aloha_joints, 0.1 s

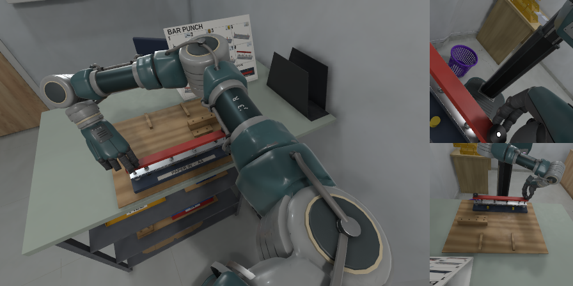R joints 96 31 -105 78 125 -105 -131, 491 -124 907, 0 0 -100, -100 4 0, 21, tips 15 30 124, 24 67 125, 6 66 125, -10 40 65, -21 39 58. Torso joints 630. Base. Camera 106 -61 1348, 43 -48 -76, -75 -67 0
[1.678, 0.542, -1.826, 1.369, 2.184, -1.831, -2.281, 0.22, 0.015, 0.030, 0.124, 0.024, 0.067, 0.125, 0.006, 0.066, 0.125, -0.010, 0.040, 0.065, -0.021, 0.039, 0.058, 0.630, 0.000, 0.000, 0.000]

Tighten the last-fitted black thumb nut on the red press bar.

[1.701, 0.621, -1.849, 1.400, 2.284, -1.684, -2.033, 0.06, 0.017, 0.049, 0.118, 0.022, 0.054, 0.121, 0.006, 0.055, 0.121, -0.010, 0.041, 0.062, -0.020, 0.039, 0.056, 0.626, 0.000, 0.000, 0.000]
